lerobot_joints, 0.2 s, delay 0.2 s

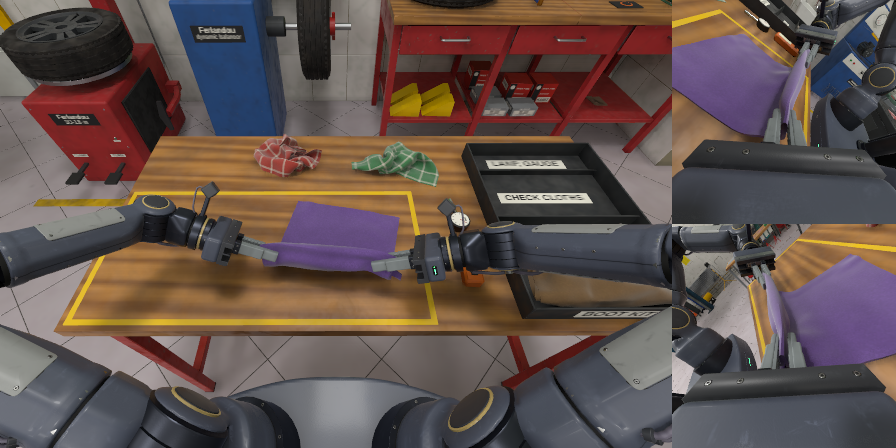R joints 47 30 37 125 43 46 -102, 364 -84 82, 7 92 -39, 83 -27 -48, 11. L joints 61 43 55 111 13 57 -80, 387 130 82, -9 -92 -39, -86 -13 49, 9. Torso joints 430. Base. Head 0 52. Camera 47 0 616, 61 0 -79, 0 -100 0
{"right_j1.pos": 46.9, "right_j2.pos": 29.6, "right_j3.pos": 37.4, "right_j4.pos": 125.2, "right_j5.pos": 43.2, "right_j6.pos": 45.9, "right_j7.pos": -102.1, "right_grip.pos": 10, "left_j1.pos": 60.6, "left_j2.pos": 42.8, "left_j3.pos": 55.4, "left_j4.pos": 110.8, "left_j5.pos": 12.9, "left_j6.pos": 57.2, "left_j7.pos": -79.6, "left_grip.pos": 8, "t1.pos": 429.6, "forward.pos": 0.0, "left.pos": 0.0, "turn_left.pos": 0.0, "pan.pos": 0.1, "tilt.pos": 52.1}

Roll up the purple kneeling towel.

{"right_j1.pos": 47.4, "right_j2.pos": 30.9, "right_j3.pos": 35.4, "right_j4.pos": 125.4, "right_j5.pos": 48.1, "right_j6.pos": 48.9, "right_j7.pos": -91.9, "right_grip.pos": 5, "left_j1.pos": 60.1, "left_j2.pos": 43.7, "left_j3.pos": 52.3, "left_j4.pos": 110.0, "left_j5.pos": 18.7, "left_j6.pos": 59.7, "left_j7.pos": -69.9, "left_grip.pos": 4, "t1.pos": 429.6, "forward.pos": 0.0, "left.pos": 0.0, "turn_left.pos": 0.0, "pan.pos": 0.1, "tilt.pos": 52.1}
